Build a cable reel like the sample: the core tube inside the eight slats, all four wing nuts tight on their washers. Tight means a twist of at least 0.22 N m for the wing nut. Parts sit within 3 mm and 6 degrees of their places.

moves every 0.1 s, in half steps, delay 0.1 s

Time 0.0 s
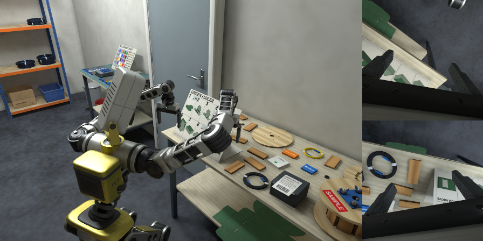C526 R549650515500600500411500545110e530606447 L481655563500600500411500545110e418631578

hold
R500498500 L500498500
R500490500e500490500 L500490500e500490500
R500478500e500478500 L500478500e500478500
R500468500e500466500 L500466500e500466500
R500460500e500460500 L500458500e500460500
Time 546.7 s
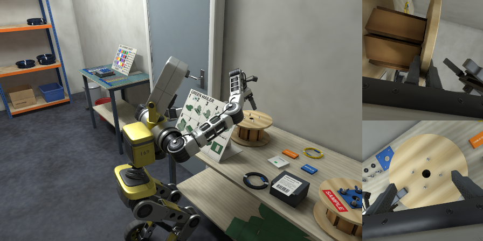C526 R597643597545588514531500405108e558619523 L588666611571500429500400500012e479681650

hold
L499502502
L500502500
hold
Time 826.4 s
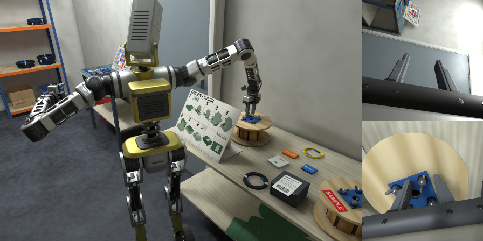C526 R602663607500600500573500568043e574556566 L330614605506500600500400500050e351614483

R500502500500394500500
R500500500500394500500
R499500502500394500500
R500500500500396500500
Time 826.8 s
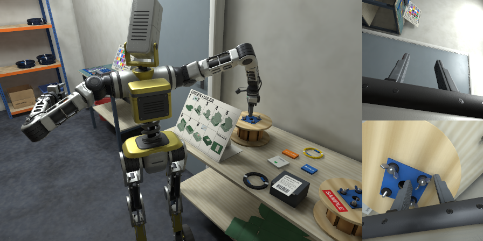C526 R602663607500600500504500600043e575560561 L330614605506500600500400500050e351614483

R500500500500396500500
R500500500500394500500
R500500500500394500500
R500500500500394500500
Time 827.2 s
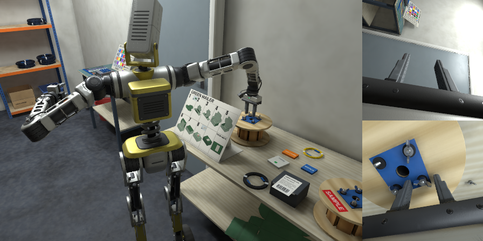C526 R602663607500600500432500573043e576564557 L330614605506500600500400500050e351614483

R500498500500394500500
R500500500500418500500
R500500500498458499500
hold
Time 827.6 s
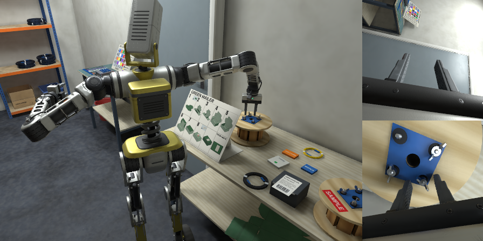C526 R602663607500600500401500517043e576567554 L330614605506500600500400500050e351614483

R500500500500500500500
R500500500
R500500500500500500460
R500500500500500500460
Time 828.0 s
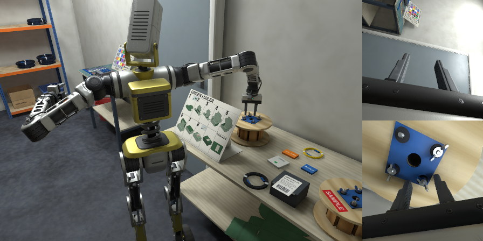C526 R602663607500600500401500515041e576567554 L330614605506500600500400500050e351614483

R500500500500500500474
R500500500
R500500500500520500500
R500500500500552500500
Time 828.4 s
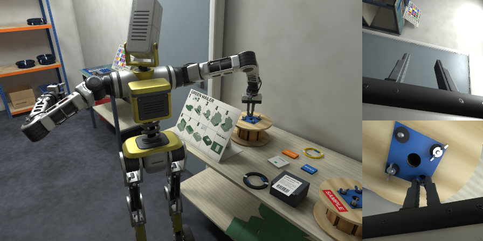C526 R602663607500600500401500516013e576567554 L330614605506500600500400500050e351614483

R500500500500574500500
R500500500500580500500
R500500500500564500500
R500500500500532500500
